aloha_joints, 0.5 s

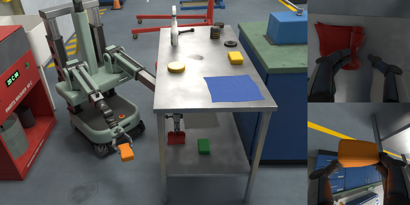R joints 6 73 49 0 -25 -89, 676 -240 426, 74 -8 -67, 12 99 1, 59, tips 0 -42 146, 12 36 147, -12 32 147. L joints 4 75 230 4 -71 -50, 690 203 310, 6 -6 -100, -71 70 -8, 40, tips 0 29 146, 12 -27 147, -12 -28 147. Torso joints 217. Camera 1688 -819 1553, -63 52 -57, 67 74 -6
[0.075, 1.302, 0.230, 0.065, -1.247, -0.875, 0.31, 0.000, 0.029, 0.146, 0.012, -0.027, 0.147, -0.012, -0.028, 0.147, 0.111, 1.277, 0.049, 0.001, -0.443, -1.561, 0.47, 0.000, -0.042, 0.146, 0.012, 0.036, 0.147, -0.012, 0.032, 0.147, 0.217]

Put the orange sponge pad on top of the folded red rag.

[0.044, 1.386, 0.225, 0.032, -1.351, -0.831, 0.32, 0.000, 0.029, 0.146, 0.012, -0.028, 0.147, -0.012, -0.028, 0.147, 0.111, 1.277, 0.049, 0.001, -0.443, -1.561, 0.32, 0.000, -0.034, 0.145, 0.012, 0.029, 0.146, -0.012, 0.027, 0.146, 0.216]
